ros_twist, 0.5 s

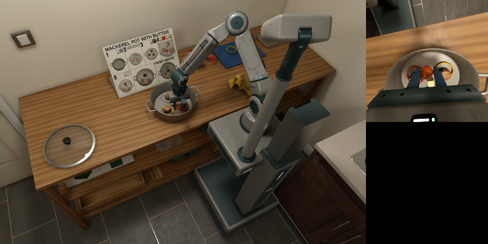R 345 305 69, 0 0 -100, 10 100 0, 32. Base. Camera -474 727 1207, 51 -28 -81, -44 -90 3

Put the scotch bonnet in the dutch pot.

twist: {linear: {x: -0.004, y: 0.001, z: -0.065}, angular: {x: -0.01, y: 0.00, z: 0.00}}
gripper: {position: 0.031}
cmd_vel: {linear: {x: 0.000, y: 0.000}, angular: {z: 0.000}}
